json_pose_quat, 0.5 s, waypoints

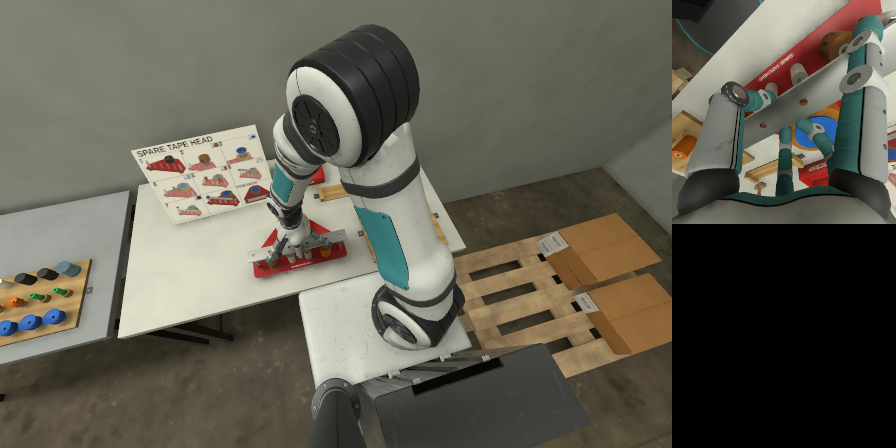R 376 201 1010, 0 0 -100, 100 0 0, 35, tips 0 -29 146, 100 -33 140, 12 20 145, -12 20 145, -100 -32 140. Base. Head -15 61. Camera 5 172 1776, 47 -13 -87, -26 -97 0
{"arm": {"position": [0.376, 0.201, 1.010], "rotation": [0.002, -0.707, -0.707, 0.001], "gripper": 0.035, "thumb": [0.000, -0.029, 0.146], "index": [0.100, -0.033, 0.140], "middle": [0.012, 0.020, 0.145], "ring": [-0.012, 0.020, 0.145], "little": [-0.100, -0.032, 0.140]}, "base": [0.000, 0.000, 0.000], "head": [-0.262, 1.063]}

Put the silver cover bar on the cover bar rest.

{"arm": {"position": [0.460, 0.125, 1.025], "rotation": [0.002, -0.707, -0.707, 0.002], "gripper": 0.020, "thumb": [0.000, -0.003, 0.132], "middle": [0.012, 0.000, 0.137], "ring": [-0.012, -0.001, 0.136]}}
